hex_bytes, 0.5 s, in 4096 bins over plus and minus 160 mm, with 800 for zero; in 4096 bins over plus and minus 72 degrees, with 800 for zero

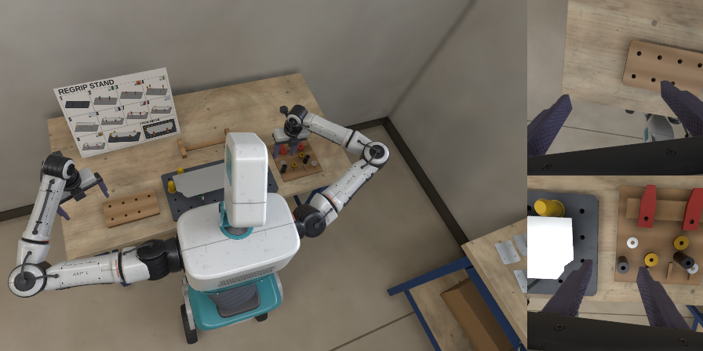R 266 1213 787, 0 100 0, 96 0 28, 64. L -432 1160 484, 0 100 1, 76 0 65, 128. Base. Camera 1328, 13 87 48, 99 -15 0

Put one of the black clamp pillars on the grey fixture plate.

6C59998027FF80A87C80581F83C8037FE80080F005800800872
